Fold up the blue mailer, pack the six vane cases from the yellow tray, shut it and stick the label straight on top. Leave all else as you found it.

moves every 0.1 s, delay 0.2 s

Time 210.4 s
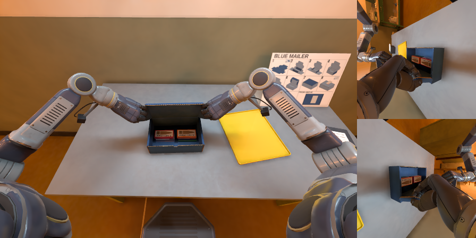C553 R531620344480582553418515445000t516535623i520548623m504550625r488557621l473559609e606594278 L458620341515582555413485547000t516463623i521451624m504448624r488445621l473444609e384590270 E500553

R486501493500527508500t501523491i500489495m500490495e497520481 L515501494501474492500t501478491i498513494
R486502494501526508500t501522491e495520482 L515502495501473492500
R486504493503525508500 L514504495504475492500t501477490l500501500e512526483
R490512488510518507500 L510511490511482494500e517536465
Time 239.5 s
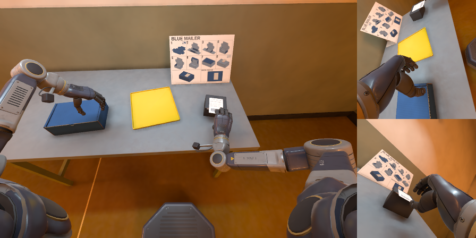C553 R546638357514553584509415552025t515527624i521567625m504567625r487568622l472570609e602594285 L400623354492599493415489449063t515492625i521414625m504414625r487413621l473411609e381581271 E500553

R503514511
R504517513
R503515514
R503509514
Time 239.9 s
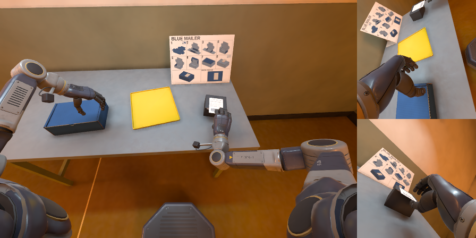C553 R547643361514553584509415552025t515527624i521567625m504567625r487568622l472570609e600596286 L400623354492599493415489449063t515492625i521414625m504414625r487413621l473411609e381581271 E500553

R503504512
R503501511
R503500511
R502499506
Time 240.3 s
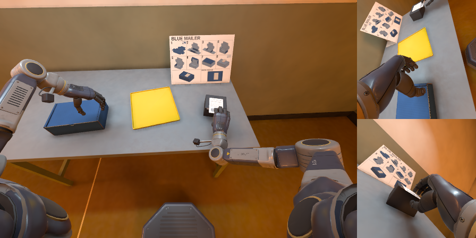C553 R548646367514553584509415552025t515527624i521567625m504567625r487568622l472570609e598597287 L400623354492599493415489449063t515492625i521414625m504414625r487413621l473411609e381581271 E500553

hold
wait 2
Rt500506500i500496500m500495500r500495500l500495500
hold
Ri500495500m500495500r500494500l500495500
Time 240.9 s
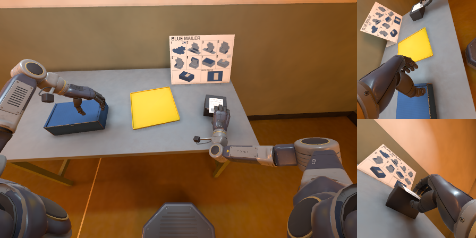C553 R548646369514553584509415552025t515527624i521567625m504567625r487568622l472570609e597596288 L400623354492599493415489449063t515492625i521414625m504414625r487413621l473411609e381581271 E500553

Rt500505500i500495500m500495500r500494500l500495500
Rt500504500i500495500m500495500r500494500l500495500
Rt500504500i500495500m500494500r500494500l500495500
Rt499505500i500495500m500494500r500494500l501495500
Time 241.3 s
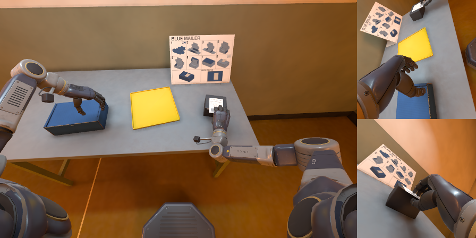C553 R548646369514553584509415552012t515534625i521561625m504560626r487560622l472563609e597596288 L400623354492599493415489449063t515492625i521414625m504414625r487413621l473411609e381581271 E500553

Rt499505500i500495500m500499500r500494500l501495500
Rt500505500i500495500m500500499l500495500
Rt500502499i500499499m500497498l500494500
Rt501508497i499496498m500495499r501497499
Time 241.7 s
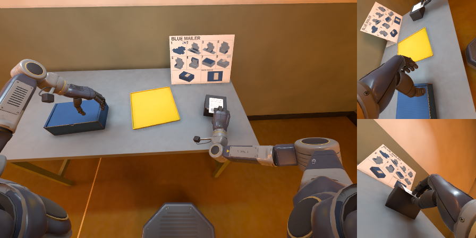C553 R548645369514553584509415552003t515538625i521556626m504557626r487554622l473557609e597596288 L400623354492599493415489449063t515492625i521414625m504414625r487413621l473411609e381581271 E500553

hold
Rt501509497i500495499l500498500
Rm501495499
Rm501495498
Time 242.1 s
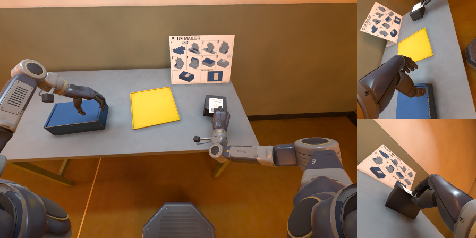C553 R548645369515553584509415552001t515539624i521555625m504556626r488553622l472551609e597596288 L400623354492599493415489449063t515492625i521414625m504414625r487413621l473411609e381581271 E500553

Rt501510497i499495498
Rt500511497m500495498
Rt500512496i499494498r500497499
hold
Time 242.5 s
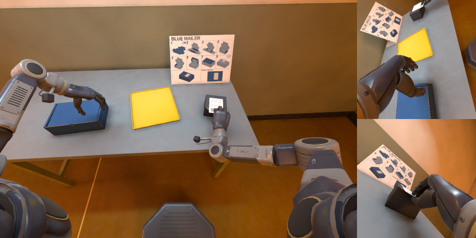C553 R548645369515552584509415552000t515539624i521554625m504555626r488553622l472550609e597596288 L400623354492599493415489449063t515492625i521414625m504414625r487413621l473411609e381581272 E500553

Rt501513495i500493497m500493497
Rt502514495i500492497r500496498
R501499499t502515494
R501494496t502516494i499492497m501492497e502495502
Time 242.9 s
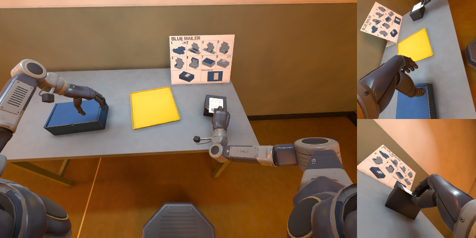C553 R548645369515552584509415552000t515540624i521554625m503555626r487552622l472550609e597596288 L400623354492599493415489449063t515492625i521414625m504414625r487413621l473411609e381581272 E500553

R500487492t502517493i499491496m501492496
R498479486i499490495r501495498
R498471484t501517493i499489495r501497499
R499466487e511484499
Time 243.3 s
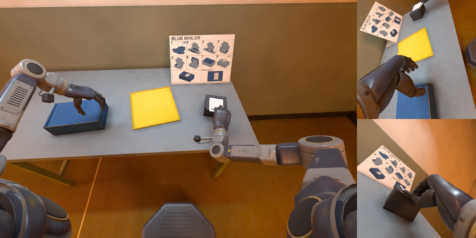C553 R548640366514553583509415552000t516543623i521554625m504553625r487550621l472550609e600593287 L400623354492599493415489449063t515492625i521414625m504414625r487413621l473411609e381581271 E500553

R499462490t502518492i499487495m501494497r500499500e511481500
R499459493e511480499
R492461495e506484503
R480467494500499500500
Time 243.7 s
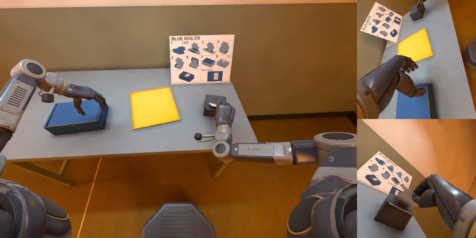C553 R547624362514553583509415552000t515543623i520554625m504553625r488548621l472550609e605585286 L400623354492599493415489449063t515492625i521414625m504414625r487413621l473411609e381581271 E500553

R469478495500497500500
R461490496501497500500e478509519
R457498497501497500500e470513522
R456500497501497500500e468514520
